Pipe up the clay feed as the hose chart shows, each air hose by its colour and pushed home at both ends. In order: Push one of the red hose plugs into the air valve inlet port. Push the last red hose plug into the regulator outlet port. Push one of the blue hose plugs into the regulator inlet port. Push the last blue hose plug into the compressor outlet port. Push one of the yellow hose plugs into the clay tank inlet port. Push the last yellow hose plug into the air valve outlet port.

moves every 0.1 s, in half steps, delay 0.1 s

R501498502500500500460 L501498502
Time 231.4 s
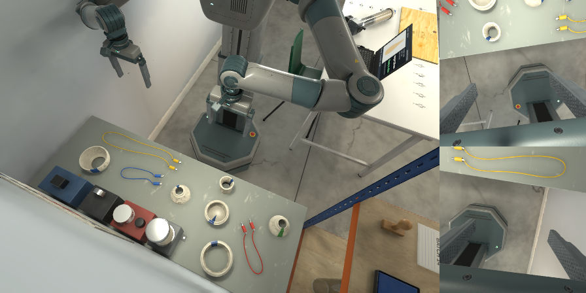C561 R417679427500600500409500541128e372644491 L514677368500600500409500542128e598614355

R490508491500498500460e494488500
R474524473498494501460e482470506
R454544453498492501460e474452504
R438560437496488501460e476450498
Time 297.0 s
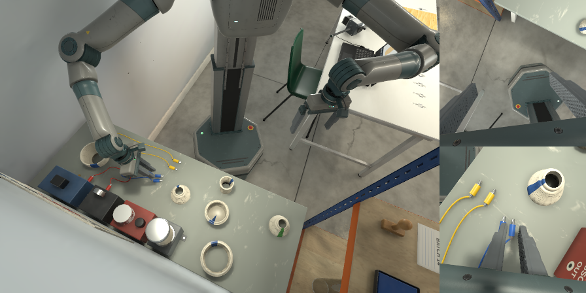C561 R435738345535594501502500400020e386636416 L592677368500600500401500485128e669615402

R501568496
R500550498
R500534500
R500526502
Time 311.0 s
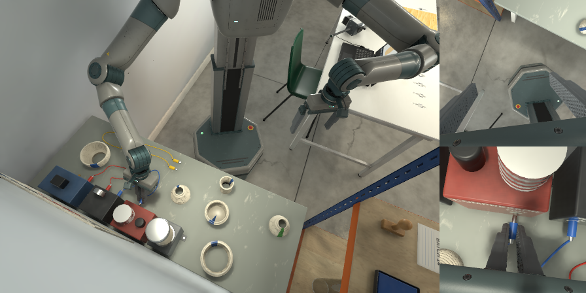C561 R424748318485594469409499541013e400655412 L592677368500600500401500485128e669615402

R498496500500500498500
R495496495
R492496490500500498500
R495496488
R494496484
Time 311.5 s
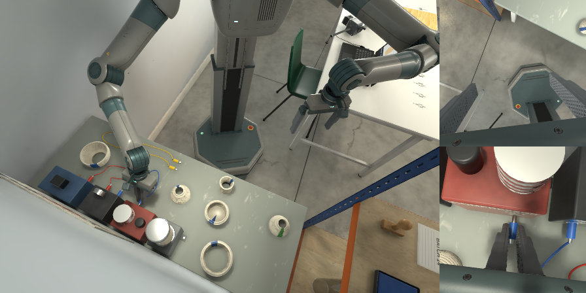C561 R424748317486594470409500541013e400655411 L592677368500600500401500485128e669615402

R490496481
R489496477
R489496477
R489496479
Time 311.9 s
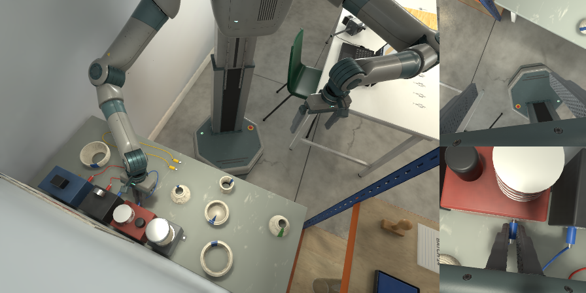C561 R423748316487595471409500541013e402655409 L592677368500600500401500485128e669615402

hold
hold
hold
hold
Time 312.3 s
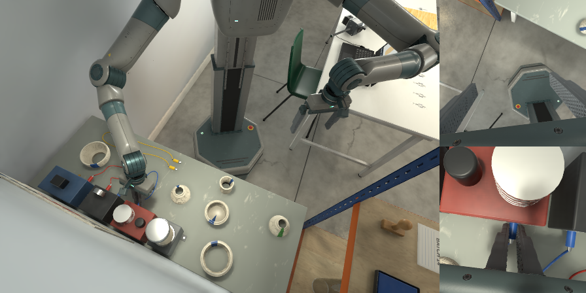C561 R422748314487595472409500541013e402655408 L592677368500600500401500485128e669615402

R499494498
R503494505
R502494507
hold
hold
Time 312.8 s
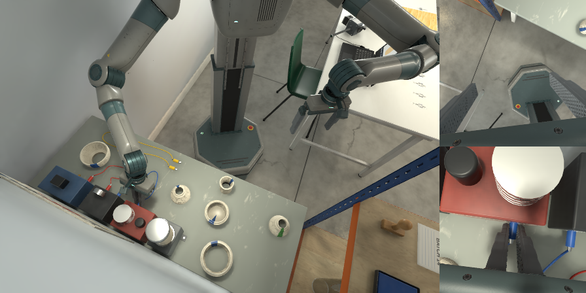C561 R422748314486594470409500541013e402655409 L592678367500600500401500485128e669615402

hold
hold
R503494505500500500521
R501494502
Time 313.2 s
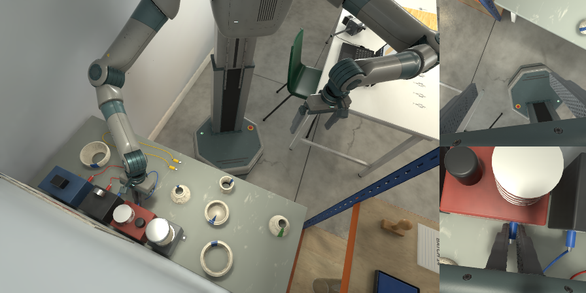C561 R422748314486594470409500541016e401655409 L592677368500600500401500485128e669615402

hold
R500494502
R503472505
R507442512500498500500
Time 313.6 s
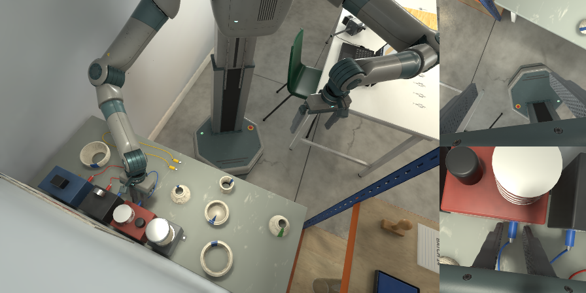C561 R422747315486594470409500541034e401655410 L592677368500600500401500485128e669615402

R514416526500488500500
R523410541500474500497e447444522
R531434555500454500500e445442530
R541468566500438500500e450448533
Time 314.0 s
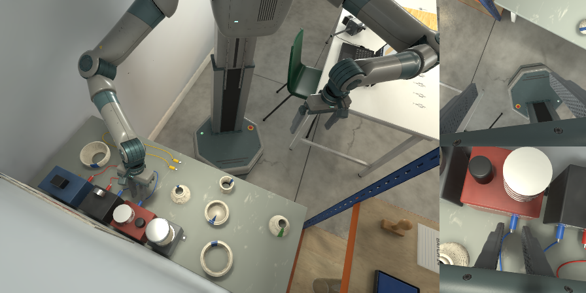C561 R425734319489594468406500533031e395648412 L592677368500600500401500485128e669615402

R548494572500428498500
R549504574500422498500
R550504572500422498500
R549506574500422500500
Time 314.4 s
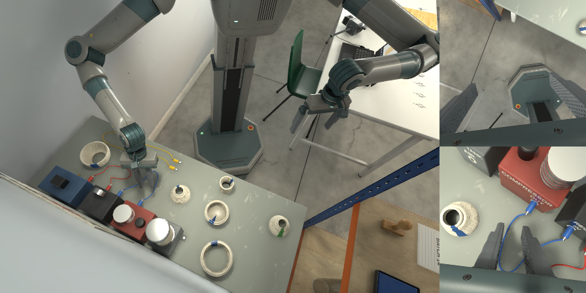C561 R432732331503594467400500491031e386640419 L592677368500600500401500485128e669615402

R549504576500422500500
R546504578500422498500
R546504578500422498500
R546504578500422498500
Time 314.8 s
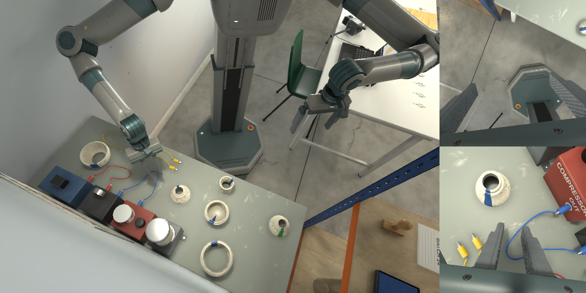C561 R441733344518594471415500447031e382633423 L592677368500600500401500485128e669615402

R546504578499424498500
R545504575500426498500
R537504565500436498500
R529500550500450500500
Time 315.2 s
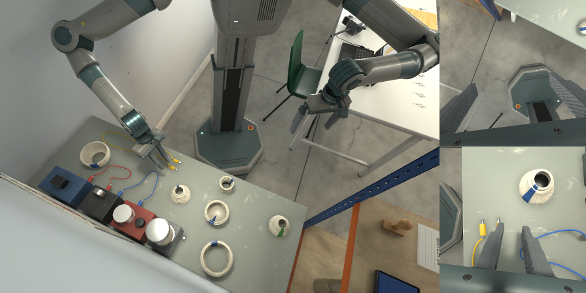C561 R448734356529594482447500415031e379629424 L592677368500600500401500485128e669615402

R517500531500470500500
R508498517
hold
hold
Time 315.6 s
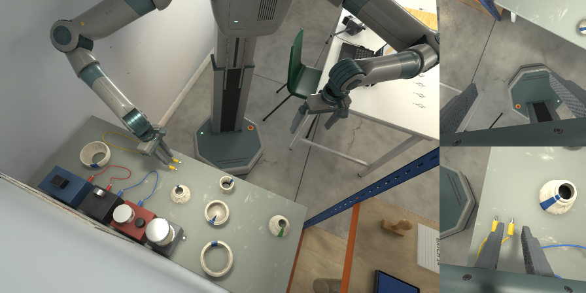C561 R451735361532594488463500407031e379628424 L592677368500600500401500485128e669615402

hold
R501520502
R504546501
R503572503
R504580501498502500500
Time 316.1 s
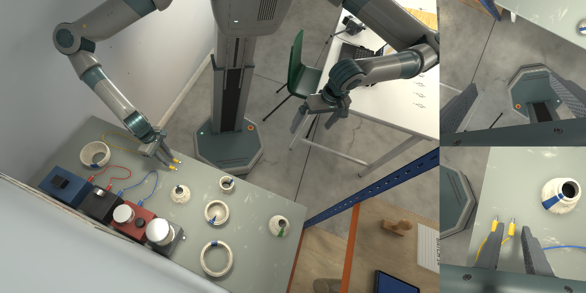C561 R451740361532594488463501407031e380631424 L592677368500600500401500485128e669615402

R501574502
R501562502
R501548502
R501540502
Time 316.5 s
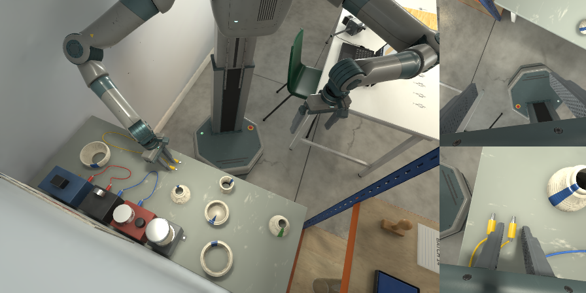C561 R451752361533594487463500407031e384639423 L592677368500600500401500485128e669615402

R501526502500500502500
hold
hold
hold
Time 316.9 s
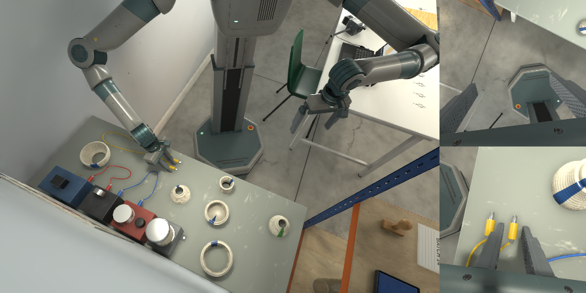C561 R451757361532594487463500407031e386643423 L592677368500600500401500485128e669615402

hold
R501498502500500500469
hold
hold
hold
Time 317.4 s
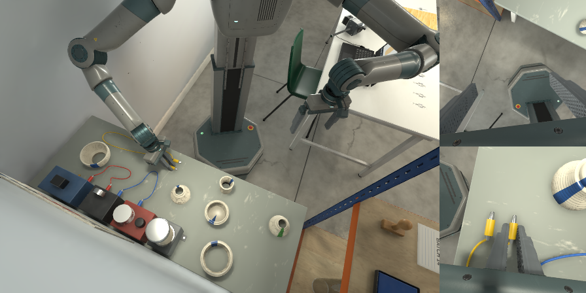C561 R451757362532594487463500407013e386643423 L592677368500600500401500485128e669615402

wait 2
R500464500
R500430500
R500390500
R503374505500500500500
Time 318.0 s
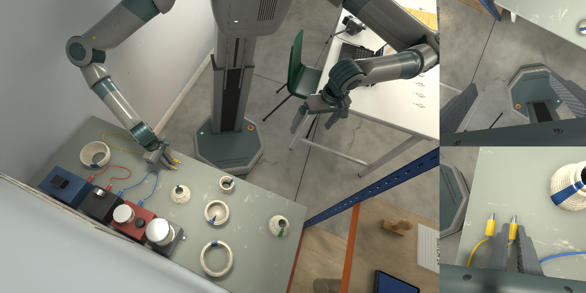C561 R451752361532594487462500407013e385640423 L592677368500600500401500485128e669615402

R503362503
R505360497500504500500
R509366480500516500500
R514378454500530500500
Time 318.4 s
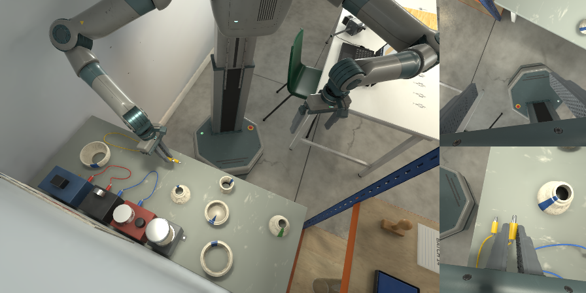C561 R451730361531594486462499408013e378626425 L592677368500600500401500485128e669615402

R521404423500550498500
R528432396500568498500e529532450
R535456379500580500500
R534470374500584500500
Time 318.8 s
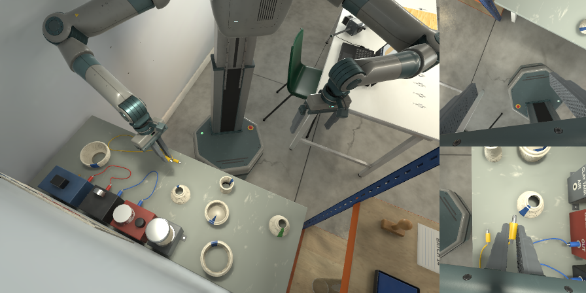C561 R454712350527594479439500421013e378623421 L592677368500600500401500485128e669615402

R531486378500584502500
R529504386498586501500
R526528395498586501500
R525548401498586501500
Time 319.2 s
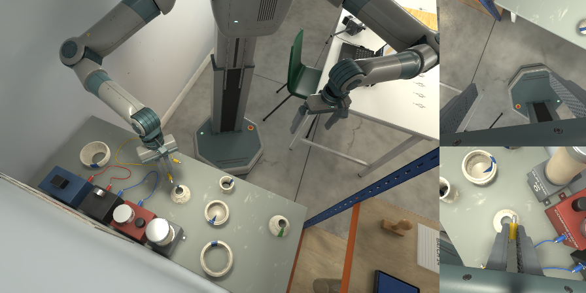C561 R459709328514594470408500460013e390636408 L592677368500600500401500485128e669615402

R521572408498586501500
R520588414498584501500
R515600423498578501500
R513604433498570501500
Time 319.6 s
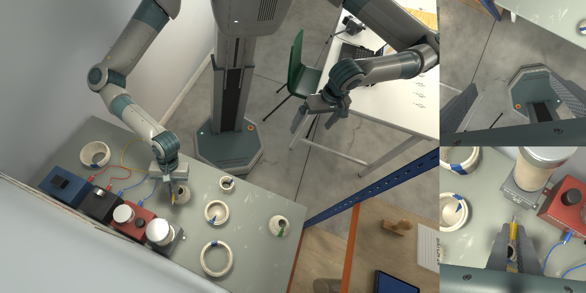C561 R463720311497594467401500510013e409652397 L592677368500600500401500485128e669615402

R506602452498546501500
R499596471498524501500e571534481
R495586488
R495572497
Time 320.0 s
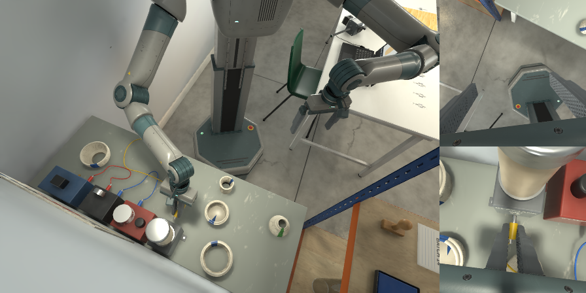C561 R465738301486594470409500541013e426662391 L592678368500600500401500485128e669615402

R497548503
hold
hold
hold
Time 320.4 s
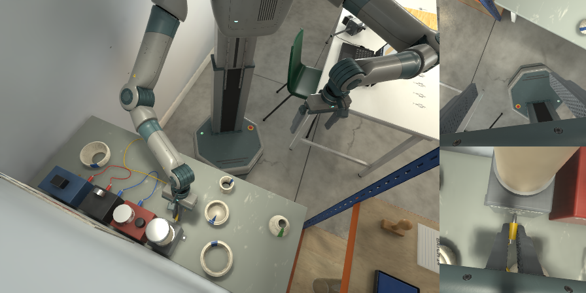C561 R464748300486594469409500542013e430664392 L592677368500600500401500485128e669614402

hold
R499498498
R496498493502500500500
R495498488
R493496488502500499500
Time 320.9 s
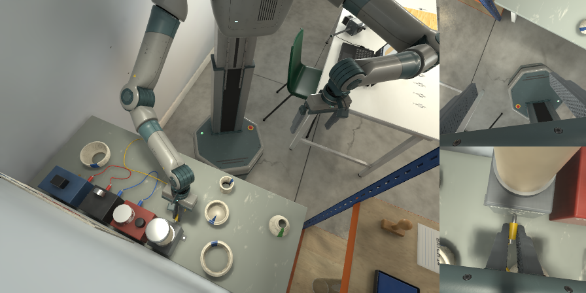C561 R464748300486594469409500542013e430664391 L592677368500600500401500485128e669614402

R491496485
R491496479
R488496474
R488496474
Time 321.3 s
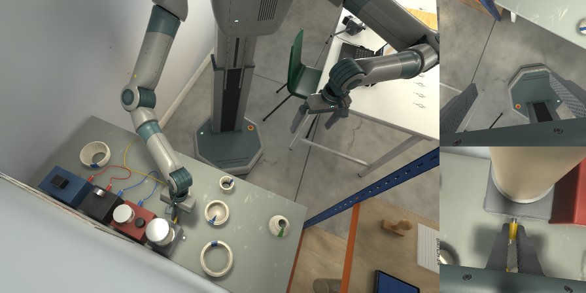C561 R463748298486595471409499542013e431663389 L592677368500600500401500485128e669614402

R489496477
hold
hold
hold
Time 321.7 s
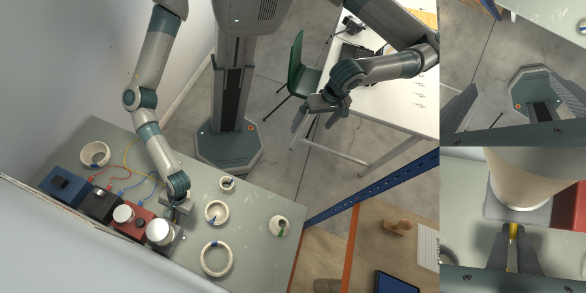C561 R462748296486595472409499542013e433662388 L592677368500600500401500485128e669614402

R497496495
R501496504
R503496505
hold
R503496505
